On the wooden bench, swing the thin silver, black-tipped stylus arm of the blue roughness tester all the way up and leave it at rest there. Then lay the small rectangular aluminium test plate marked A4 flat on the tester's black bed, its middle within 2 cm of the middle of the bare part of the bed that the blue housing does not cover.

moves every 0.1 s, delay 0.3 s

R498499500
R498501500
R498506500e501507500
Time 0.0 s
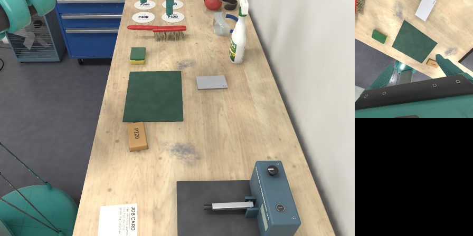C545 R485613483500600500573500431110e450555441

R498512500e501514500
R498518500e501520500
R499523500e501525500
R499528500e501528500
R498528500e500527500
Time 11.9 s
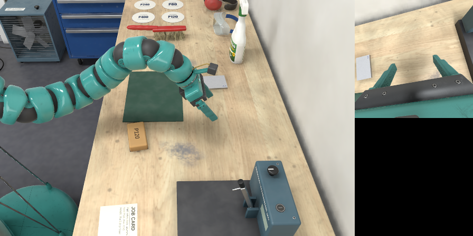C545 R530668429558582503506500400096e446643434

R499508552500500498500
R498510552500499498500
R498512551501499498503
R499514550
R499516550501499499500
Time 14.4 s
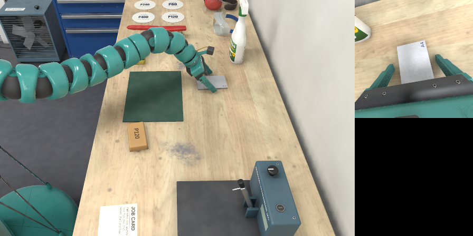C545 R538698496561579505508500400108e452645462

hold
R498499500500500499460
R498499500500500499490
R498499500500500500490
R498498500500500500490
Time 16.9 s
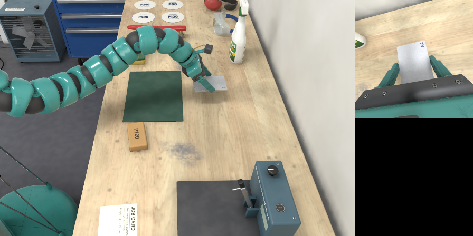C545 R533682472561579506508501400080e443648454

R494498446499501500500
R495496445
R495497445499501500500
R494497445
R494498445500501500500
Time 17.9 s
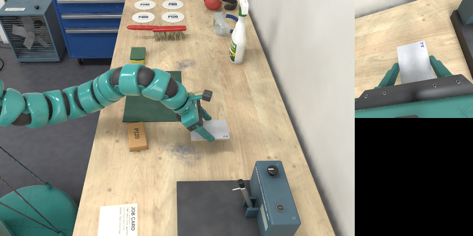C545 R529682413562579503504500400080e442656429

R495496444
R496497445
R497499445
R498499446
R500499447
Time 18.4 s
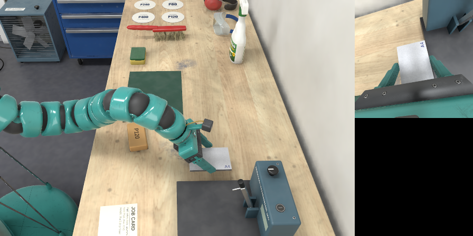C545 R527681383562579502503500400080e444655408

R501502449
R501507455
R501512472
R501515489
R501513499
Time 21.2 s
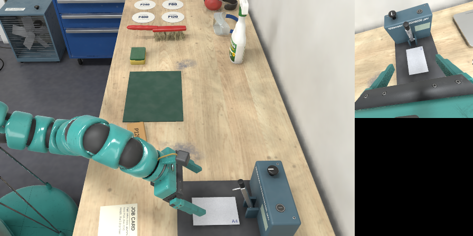C545 R517665349572570502503500400109e439651380

hold
hold
hold
hold
hold
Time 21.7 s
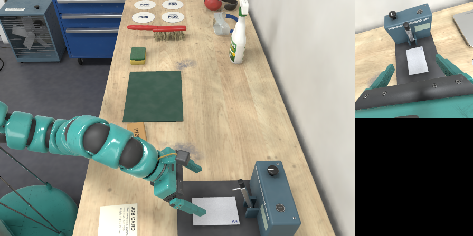C545 R517665349572570502503500400109e439651380

hold
hold
hold
hold
hold
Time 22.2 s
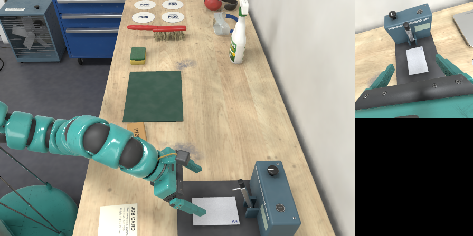C545 R517665349572570502503500400109e439651380

done
